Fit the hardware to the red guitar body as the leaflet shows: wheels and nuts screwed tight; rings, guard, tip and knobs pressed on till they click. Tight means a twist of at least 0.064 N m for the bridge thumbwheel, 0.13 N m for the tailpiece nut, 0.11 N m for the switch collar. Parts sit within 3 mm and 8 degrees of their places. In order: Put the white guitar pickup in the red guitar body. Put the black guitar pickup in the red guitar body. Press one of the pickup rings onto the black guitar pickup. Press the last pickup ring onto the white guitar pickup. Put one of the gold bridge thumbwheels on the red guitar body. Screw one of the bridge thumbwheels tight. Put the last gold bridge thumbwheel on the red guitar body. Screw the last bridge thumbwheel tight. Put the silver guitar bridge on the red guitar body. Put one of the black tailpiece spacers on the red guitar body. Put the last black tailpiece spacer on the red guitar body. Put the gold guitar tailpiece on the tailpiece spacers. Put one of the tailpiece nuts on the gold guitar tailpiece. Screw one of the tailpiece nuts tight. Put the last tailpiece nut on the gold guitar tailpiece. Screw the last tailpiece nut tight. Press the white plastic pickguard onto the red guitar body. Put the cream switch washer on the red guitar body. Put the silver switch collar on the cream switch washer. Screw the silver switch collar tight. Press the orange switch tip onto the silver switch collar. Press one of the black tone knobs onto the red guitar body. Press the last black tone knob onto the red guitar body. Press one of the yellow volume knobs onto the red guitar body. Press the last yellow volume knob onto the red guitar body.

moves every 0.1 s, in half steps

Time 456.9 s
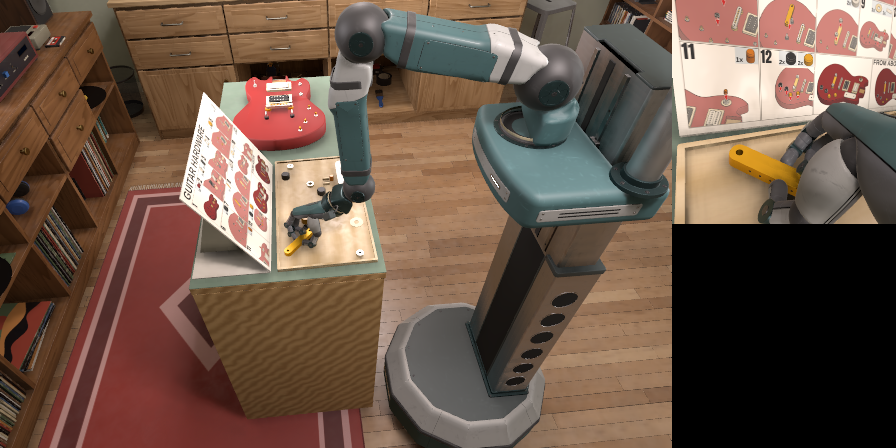C547 R473722439472589464422500562008t517528606i518559607m506544572e512588443

R500500500m500500497
Rm500500497
Ri500497499m500500497
Rm500500497
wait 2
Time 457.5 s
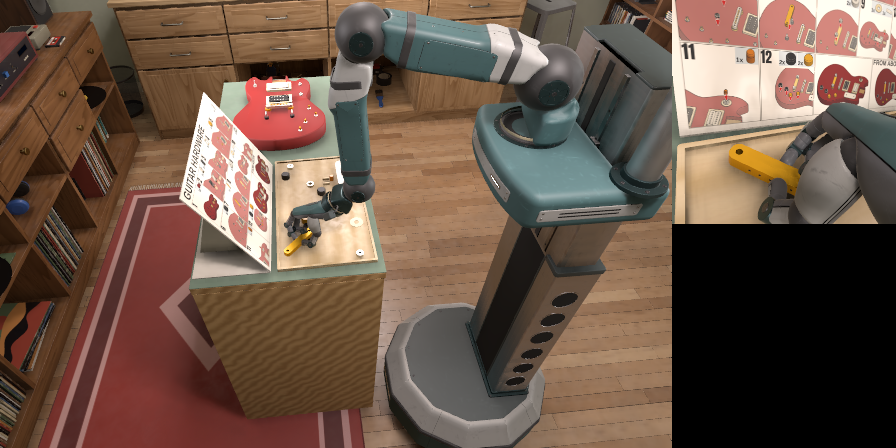C547 R473722439472589464422500562008t518529606i518559608m506544567e512588443

R500500500493508507500
R500498500486514512500
R500498500484518515500
R500498500485516513500
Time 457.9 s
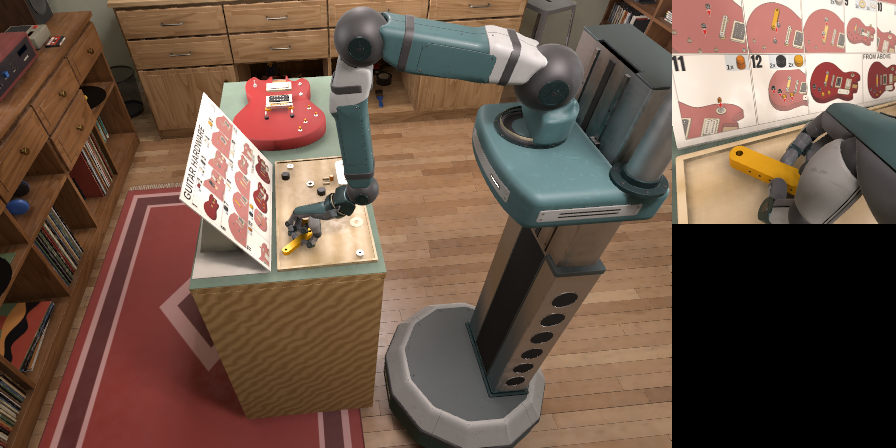C547 R472721439463584460427500568008t518529606i518559608m506544566e512591443

R501500501489510509500
R500498500
hold
hold
